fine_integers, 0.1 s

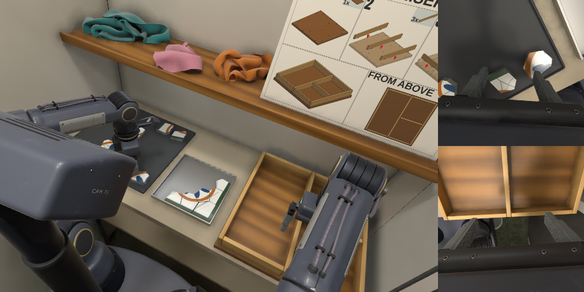R 278 -362 173, 0 0 -100, 0 -100 0, 110. L 350 200 47, 1 0 -100, -67 -74 0, 74. Base. Camera -87 -225 717, 68 21 -70, 41 -91 12
27831,-36171,17290,-31402,18,29,11000,35020,19956,4685,29295,-11302,97,7395,0,0,0

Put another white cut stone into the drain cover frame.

27822,-36167,17294,-31413,17,3,11000,34386,22649,4373,28902,-12235,10,7095,0,-2,1
